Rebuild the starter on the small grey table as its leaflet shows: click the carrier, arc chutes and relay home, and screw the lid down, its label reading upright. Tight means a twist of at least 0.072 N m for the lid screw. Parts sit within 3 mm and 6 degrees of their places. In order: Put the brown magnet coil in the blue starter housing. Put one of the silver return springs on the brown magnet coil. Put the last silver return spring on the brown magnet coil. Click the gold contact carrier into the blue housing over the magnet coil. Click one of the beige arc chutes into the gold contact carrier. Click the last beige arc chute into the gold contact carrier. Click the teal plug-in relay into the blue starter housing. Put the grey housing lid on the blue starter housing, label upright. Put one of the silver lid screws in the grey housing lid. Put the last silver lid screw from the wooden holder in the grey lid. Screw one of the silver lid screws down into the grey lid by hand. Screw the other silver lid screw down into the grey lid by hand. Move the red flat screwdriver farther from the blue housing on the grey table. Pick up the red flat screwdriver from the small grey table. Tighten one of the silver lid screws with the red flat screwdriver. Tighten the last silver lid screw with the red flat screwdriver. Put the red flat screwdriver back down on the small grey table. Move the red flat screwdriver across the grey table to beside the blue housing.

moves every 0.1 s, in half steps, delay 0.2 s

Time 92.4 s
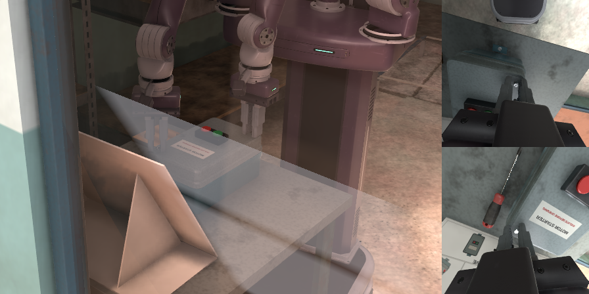C528 R468679590500600500598500522015e488578639 L518680609500600500592500460015e548562627

R502498500500380500500 L504498503500382500500
R502498500500380500500 L502498502500382500500
R502500502500382500500 L504500503500384500500
R502498502500380500500 L502498502500382500500
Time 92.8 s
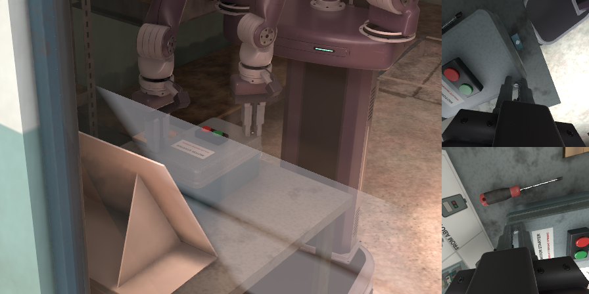C528 R468679590500600500557500582015e488578639 L518680609500600500594500533015e547561627

R502498502500380500500 L502498502500382498500
R502498500500380500500 L502498500500382498500
R500498500500382500500 L502500500500384500500
R500498502502382500500 L502500500500382502500
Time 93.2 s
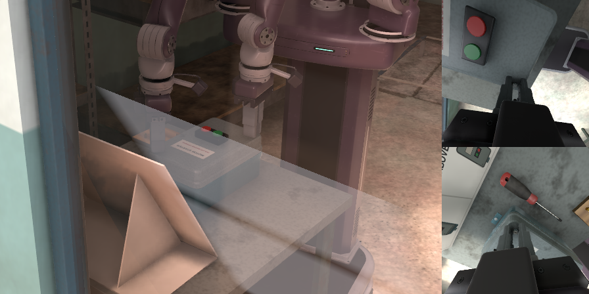C528 R468680590500600500474500597015e488578639 L518680609500600500538500593015e547561627

R502498502502382500500 L502498500500382500500
R502498500500380500500 L502498502500382500500
R502498500500380500500 L502498502500382500500
R502498500500380500500 L502498502500382500500
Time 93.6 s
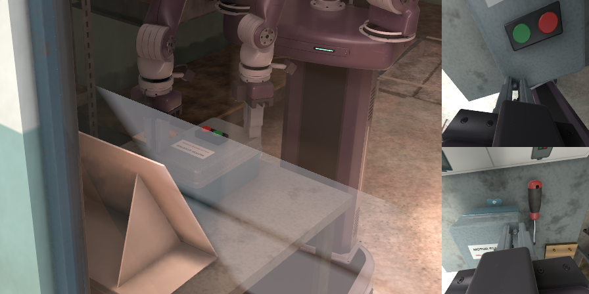C528 R467680590500600500411500545015e488578639 L518680609500600500456500590015e547562627

R502498500500382500500 L502498500500382500500
R502496500500382500500 L502498500500382500500
R502496502500382500500 L502498500500382502500
R502498502500380500500 L500498500500382502500
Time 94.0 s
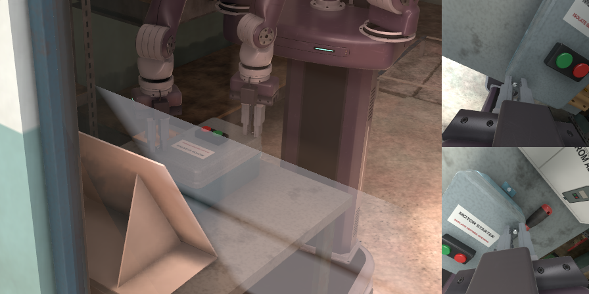C528 R468680589500600500408500461015e488578639 L518680609500600500404500526015e547562627

R502498502500382502500 L502498502500382500500
R502498500500382502500 L502498502500382500500
R502498500500380500500 L502498502500382500500
R502498502500380500500 L502498502500384500500
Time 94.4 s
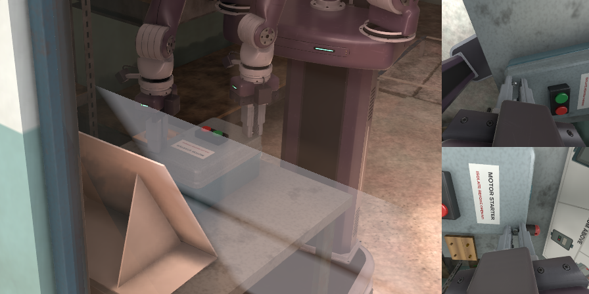C528 R468679590500600500469500405015e488578639 L518680609500600500417500445015e547562627

R500498502500382500500 L500498502500382500500
R502498502500406500500 L500498502500406500500
R502498500500452500500 L502500500500454500500
hold
